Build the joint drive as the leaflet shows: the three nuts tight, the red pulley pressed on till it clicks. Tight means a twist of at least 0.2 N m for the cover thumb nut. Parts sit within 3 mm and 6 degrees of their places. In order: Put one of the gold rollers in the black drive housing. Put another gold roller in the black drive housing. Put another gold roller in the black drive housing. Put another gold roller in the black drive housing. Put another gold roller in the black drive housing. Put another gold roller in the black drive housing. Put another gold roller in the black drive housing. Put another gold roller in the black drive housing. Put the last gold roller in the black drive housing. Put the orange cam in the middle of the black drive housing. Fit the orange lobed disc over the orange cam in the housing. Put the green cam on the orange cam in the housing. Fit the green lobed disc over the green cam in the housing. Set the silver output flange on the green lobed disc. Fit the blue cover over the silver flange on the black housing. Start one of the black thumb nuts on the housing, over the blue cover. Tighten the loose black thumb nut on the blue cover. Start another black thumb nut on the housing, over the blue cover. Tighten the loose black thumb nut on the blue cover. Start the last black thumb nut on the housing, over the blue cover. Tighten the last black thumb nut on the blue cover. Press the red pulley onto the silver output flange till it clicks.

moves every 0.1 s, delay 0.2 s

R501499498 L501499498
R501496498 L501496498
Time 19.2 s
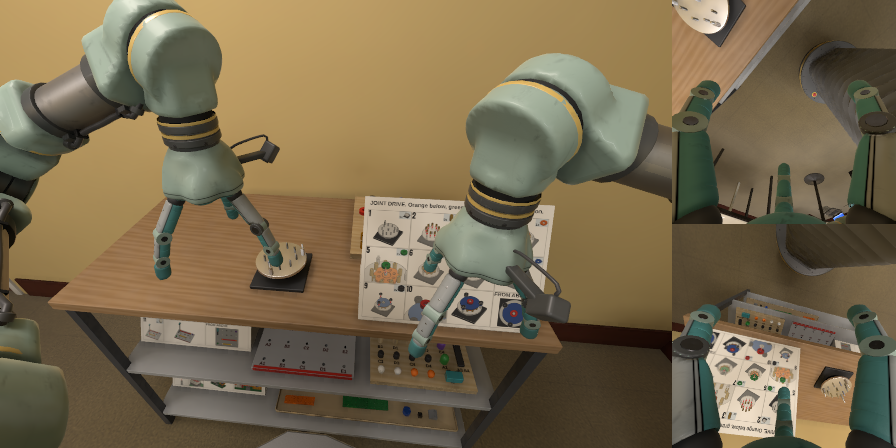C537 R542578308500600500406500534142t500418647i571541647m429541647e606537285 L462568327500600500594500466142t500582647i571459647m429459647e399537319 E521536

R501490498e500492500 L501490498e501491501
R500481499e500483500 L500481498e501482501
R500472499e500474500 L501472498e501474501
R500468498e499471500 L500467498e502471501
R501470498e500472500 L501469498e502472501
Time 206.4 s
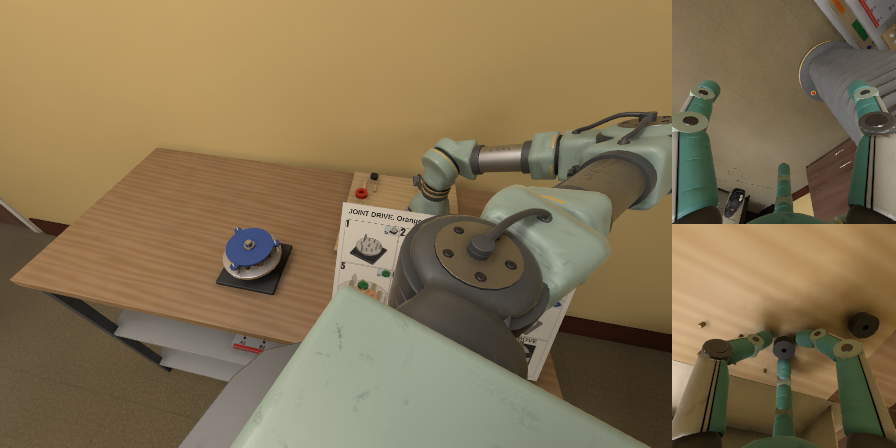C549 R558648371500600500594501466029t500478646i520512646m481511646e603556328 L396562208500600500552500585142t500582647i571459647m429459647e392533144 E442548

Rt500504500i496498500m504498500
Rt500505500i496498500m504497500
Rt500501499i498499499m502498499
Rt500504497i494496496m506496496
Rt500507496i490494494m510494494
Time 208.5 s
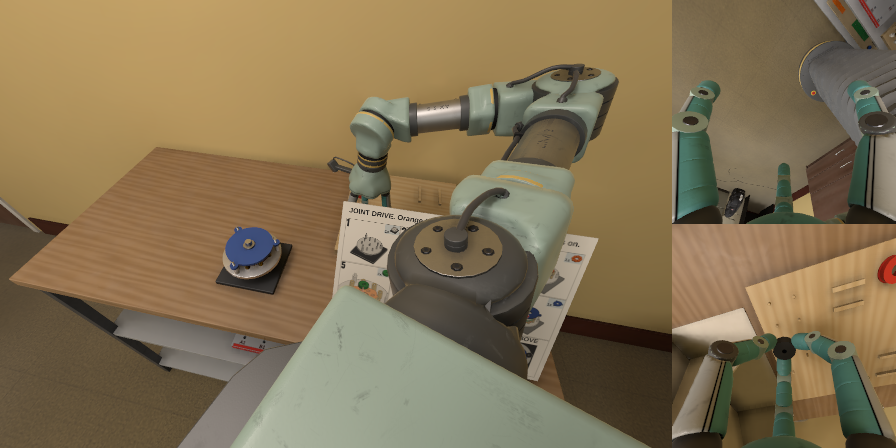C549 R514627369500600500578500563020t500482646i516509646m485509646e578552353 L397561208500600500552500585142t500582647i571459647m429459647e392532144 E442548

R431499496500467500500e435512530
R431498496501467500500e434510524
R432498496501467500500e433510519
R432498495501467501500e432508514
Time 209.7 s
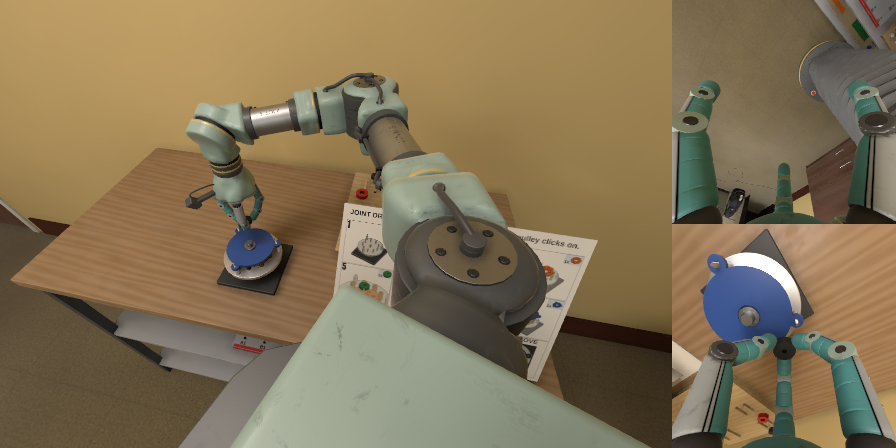C549 R445628365500600500466500594020t500482646i516509646m485509646e514559367 L397563208500600500552500585142t500582647i571459647m429459647e393533144 E442548

hold
hold
hold
hold
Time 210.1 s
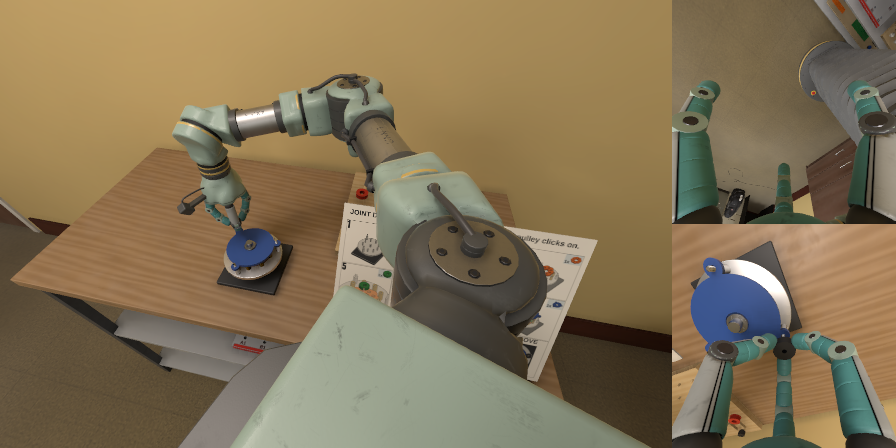C549 R441629365500600500455500589020t500482646i516509646m485509646e512560367 L397562208500600500552500585142t500582647i571459647m429459647e392533144 E442548

hold
R502499499500499500500
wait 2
Rm511493494
R501499500
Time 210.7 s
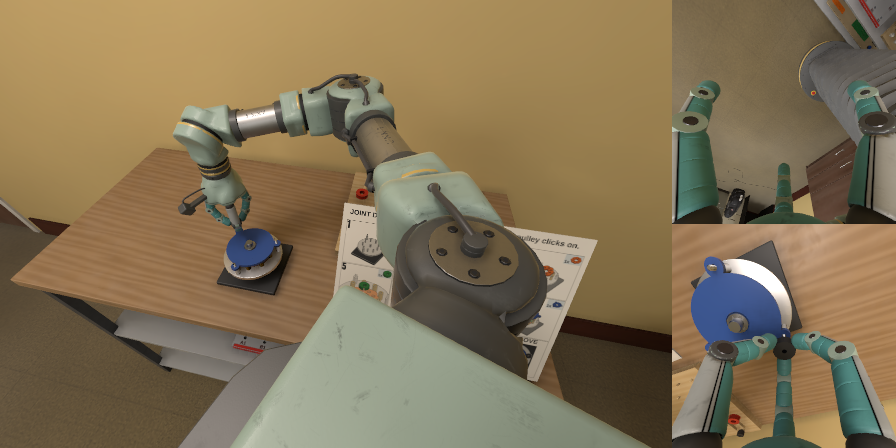C549 R442629365500600500454500589020t500482646i516509646m485509646e512560367 L397562208500600500552500585142t500582647i571459647m429459647e392533144 E442548

hold
hold
R501501499
R501503498
R501504498
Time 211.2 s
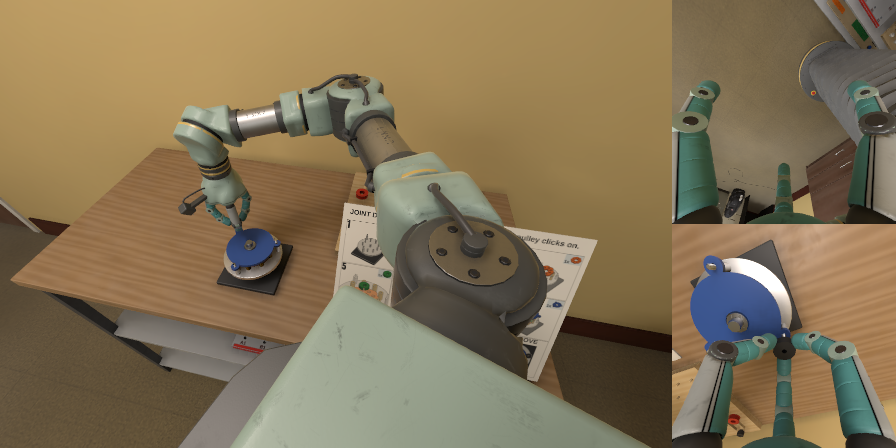C549 R442630365500600500454500589020t500482646i516509646m485509646e512560367 L397562208500600500552500585142t500582647i571459647m429459647e392533144 E442548

R501503499
R501502500
R501502500
R501501499
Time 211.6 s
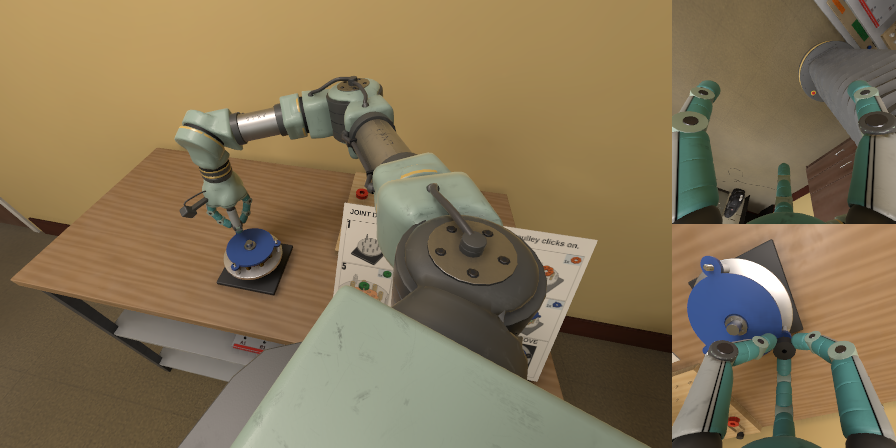C549 R442631365500600500454500589020t500482646i516509646m485509646e512561367 L397562208500600500552500585142t500582647i571459647m429459647e392533144 E442548

hold
hold
R501499499
Re496492500
Re494486500
